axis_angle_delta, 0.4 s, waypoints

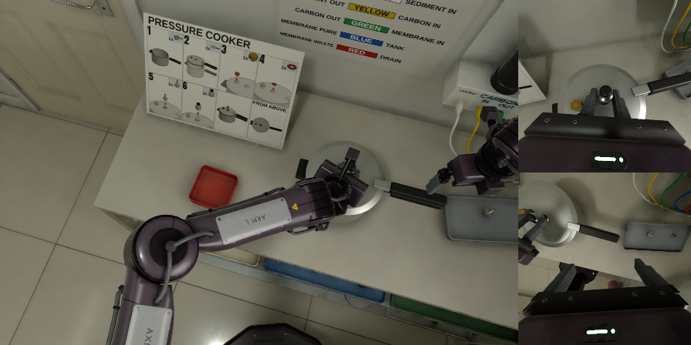R 488 -395 1125, 0 0 -100, 0 -100 0, 110. L 587 -212 990, 54 -45 -71, -64 -77 0, 28. Camera 259 37 1912, 35 -3 -94, -8 -100 0

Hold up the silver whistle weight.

right position: 0.0 0.0 0.0; rotation: -0.74 -0.66 -0.09 0.1
left position: 0.1 0.0 0.9; rotation: 0.16 -0.72 -0.68 0.7; gripper: 2.0
